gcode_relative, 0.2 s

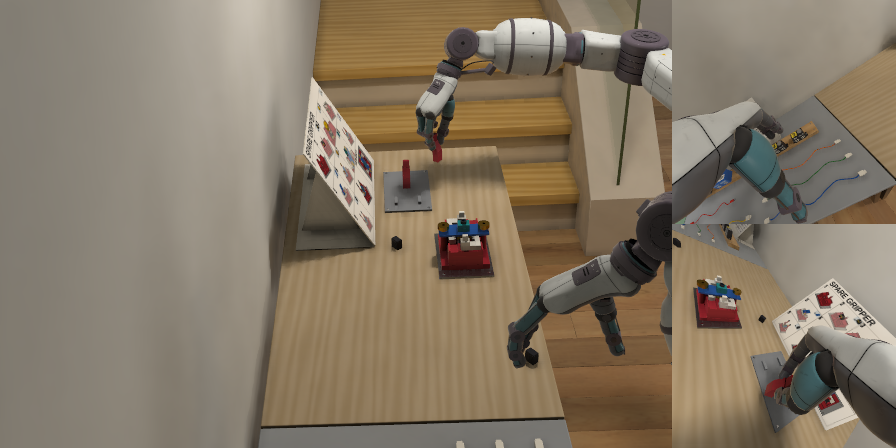R 734 -628 134, 2 -1 -100, 73 69 1, 4, tips 21 40 152, 25 73 154, 9 55 79. L 614 432 350, 0 0 -100, -100 0 0, 119, tips 21 14 152, 30 -130 154, 6 -130 154. Base. Camera 872 1468 1257, 5 -84 -54, -100 -2 -7

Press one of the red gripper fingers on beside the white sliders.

T1 G91 G1 X-21.2 Y21.9 Z9.8 A0.1 B0.1 C13.7 S0.0
